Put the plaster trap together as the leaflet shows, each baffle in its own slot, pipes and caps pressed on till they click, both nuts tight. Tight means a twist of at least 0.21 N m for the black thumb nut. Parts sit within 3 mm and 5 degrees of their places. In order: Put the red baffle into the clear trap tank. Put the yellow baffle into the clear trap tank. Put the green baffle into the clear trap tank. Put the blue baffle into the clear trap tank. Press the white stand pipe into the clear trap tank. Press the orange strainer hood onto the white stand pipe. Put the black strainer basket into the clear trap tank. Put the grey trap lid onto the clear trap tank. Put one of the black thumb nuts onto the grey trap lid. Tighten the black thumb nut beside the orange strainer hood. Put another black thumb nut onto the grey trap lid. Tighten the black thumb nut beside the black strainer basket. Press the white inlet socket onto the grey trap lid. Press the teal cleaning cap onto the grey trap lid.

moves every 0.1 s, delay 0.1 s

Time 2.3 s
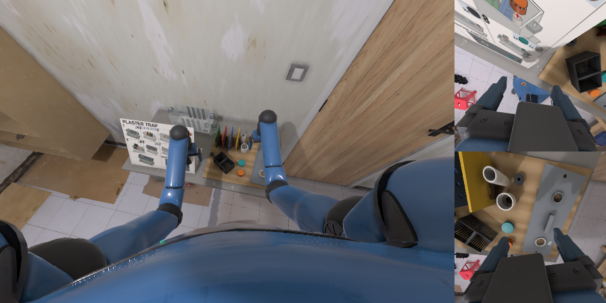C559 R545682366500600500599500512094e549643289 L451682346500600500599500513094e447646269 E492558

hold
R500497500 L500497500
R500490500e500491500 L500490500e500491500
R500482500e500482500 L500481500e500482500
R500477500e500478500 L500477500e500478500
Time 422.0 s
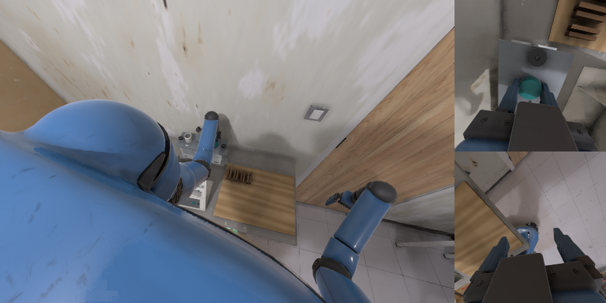C556 R629687291500600500578500437094e576649235 L480703400499600500476500403044e471644320 E538555

hold
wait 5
L501498500
hold
hold
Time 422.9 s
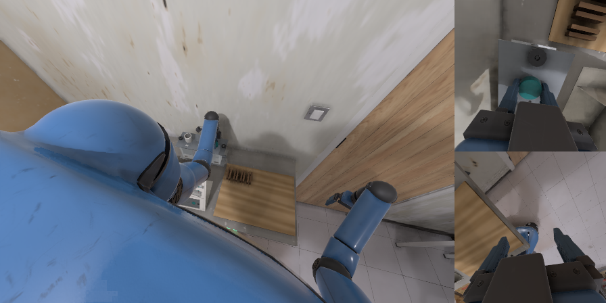C556 R629687291500600500578500437094e576649234 L480703399499600499476499403044e471644320 E538555

hold
hold
hold
hold
hold
L501498500500500500524
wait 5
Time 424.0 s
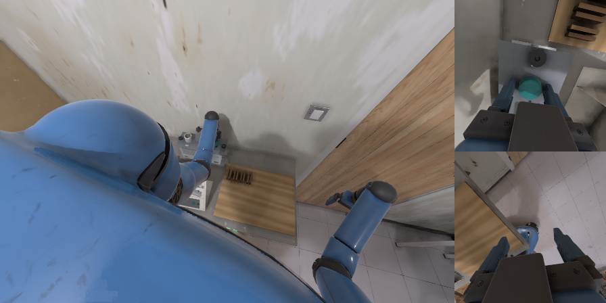C556 R629687291500600500578500437094e576649234 L480703399499600500476499403067e471644320 E538555

hold
hold
L500499500
L500498500
L500493500
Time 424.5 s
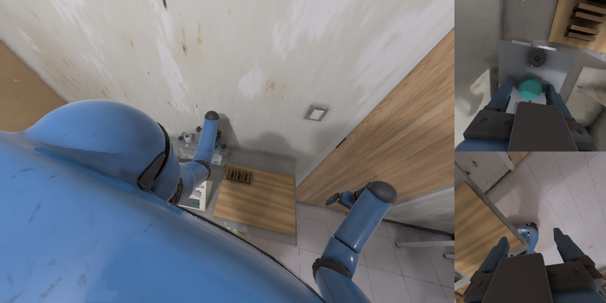C556 R629687291500600500578500437094e576649234 L480703399499600499476499403068e471644320 E538555

L500487499
L500483499500500500506
L501482498
L503482496500500500510
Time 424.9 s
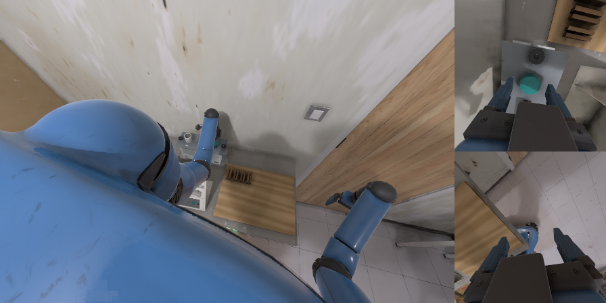C556 R629687291500600500578500437094e576649234 L480696399499600500476500403068e471644320 E538555

L505484494
L505488494500500500512
L503493496
L502497498
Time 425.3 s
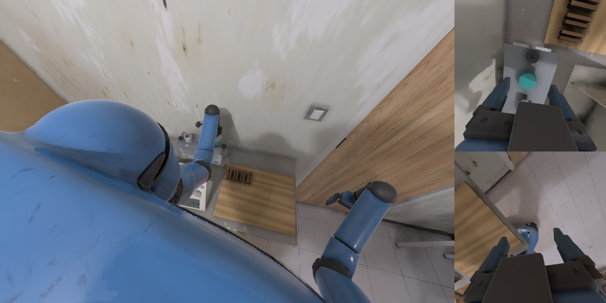C556 R629687291500600500578500437094e576649234 L482691397499600500476500403080e471645319 E538555

hold
hold
L499500500
hold
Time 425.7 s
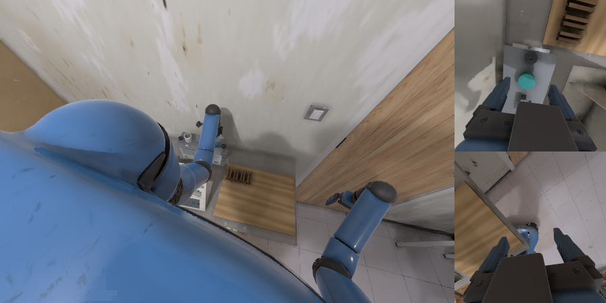C556 R629687291500600500578500437094e576649234 L483690397499600500476500403080e471645319 E538555

hold
L501499499
L502500498
L505500494
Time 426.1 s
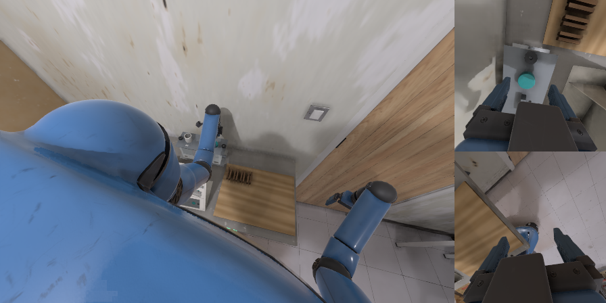C556 R629687291500600500578500437094e576649234 L483690397499600500476500403080e471645318 E538555

L510501489500500500505
L517501482
L523501477500500500504
L526502474
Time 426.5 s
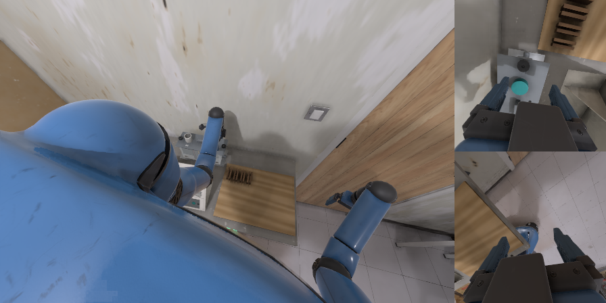C556 R629687291500600500578500437094e576649234 L489690390499600500476500403085e473647314 E538555

L527502472
L527502471
L527502472
L527502472500500499503
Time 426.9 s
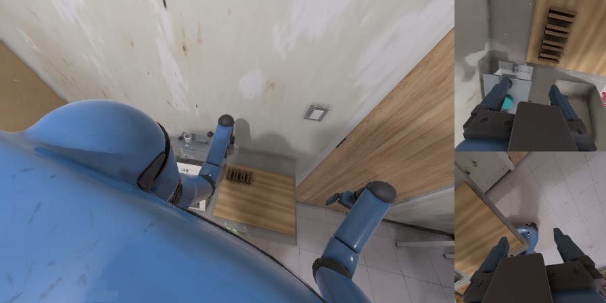C556 R629687291500600500578500437094e576649234 L500691378499600500476500403084e475651305 E538555

L528501471499500499505
L528501471
L527501471500500500507
L527501471
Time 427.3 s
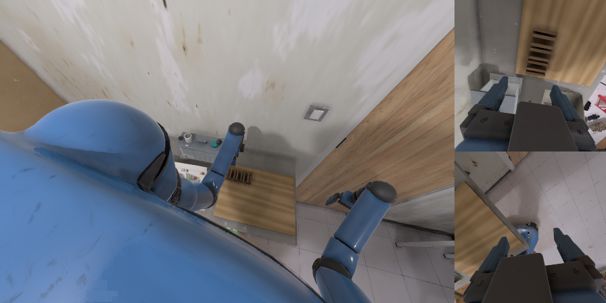C556 R629687291500600500578500437094e576649234 L513692365500600500476500403091e477653297 E538555

L527501472
L526502474
L524502476
L519501481
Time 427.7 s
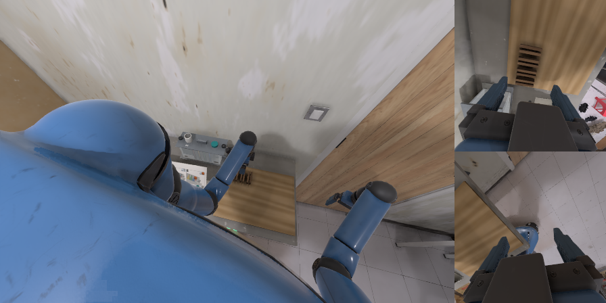C556 R629687291500600500578500437094e576649234 L526693352499600500476500403091e479655290 E538555

L512501487
L506501493
L503500497
hold
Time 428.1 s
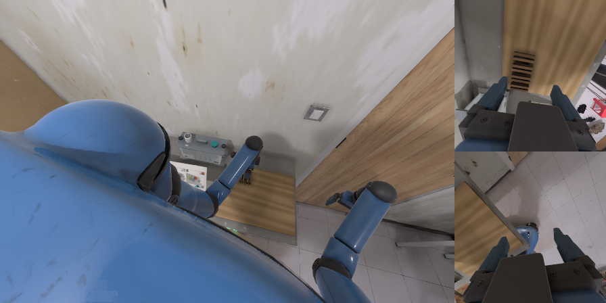C556 R629687291500600500578500437094e576649234 L529693348500600500476500403091e479655289 E538555

hold
hold
hold
hold
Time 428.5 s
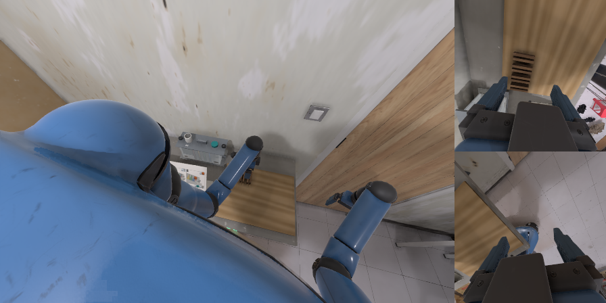C556 R629687291500600500578500437094e576649234 L530693348500600500476500403091e479655289 E538555

hold
hold
hold
hold
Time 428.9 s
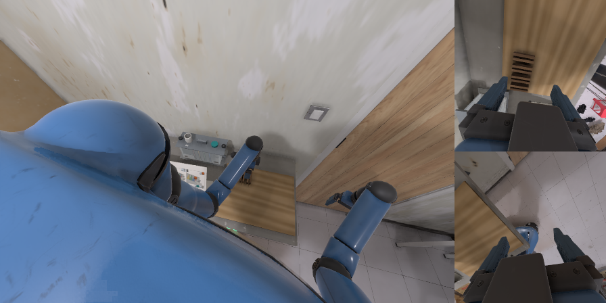C556 R629687291500600500578500437094e576649234 L530693348500600500476500403091e479655289 E538555

done
